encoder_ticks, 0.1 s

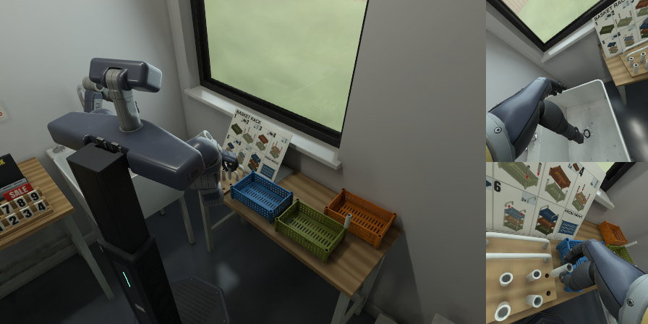R joints -31 36 -9 66 -32 -100 84, 527 -22 129, 0 0 -100, 62 -78 0, 12, tips 15 34 124, 24 61 125, 6 60 125, -10 41 58, -21 40 53. L joints 75 58 -26 107 61 -115 -5, 380 444 400, 0 0 -100, -100 0 0, 96, tips 15 12 123, 21 -106 124, 4 -106 125, -13 -107 122, -28 -104 102. Torso joints 650. Base. Camera -513 -695 1138, 68 39 -62, 48 -88 -3
1696,2459,1945,2800,1682,912,2999,12,15,34,124,24,61,125,6,60,125,-10,41,58,-21,40,53,2906,2713,1747,3268,2741,735,1990,96,15,12,123,21,-106,124,4,-106,125,-13,-107,122,-28,-104,102,650,0,0,2048

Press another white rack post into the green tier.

1725,2436,1943,2908,1673,858,2927,0,16,46,120,22,55,123,5,52,121,-10,41,57,-21,41,51,2906,2713,1747,3269,2741,734,1991,96,15,12,123,21,-106,124,4,-106,125,-13,-107,122,-28,-104,102,650,0,0,2048
